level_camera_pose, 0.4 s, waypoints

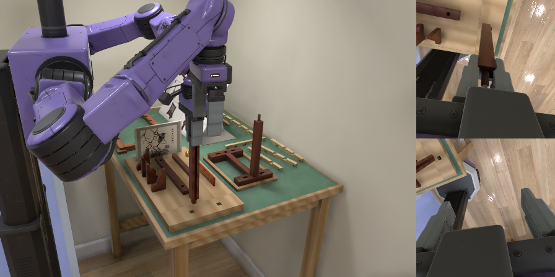R 3 291 707, 0 100 0, 29 0 -96, 94. L -27 426 902, 0 100 0, 47 0 -89, 21. Base. Camera 653, 1 43 90, 100 -3 0
R501573427500600500529500404094 L493607475500600500547500411021 B500500500

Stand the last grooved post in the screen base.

L505600516500600500547500411000
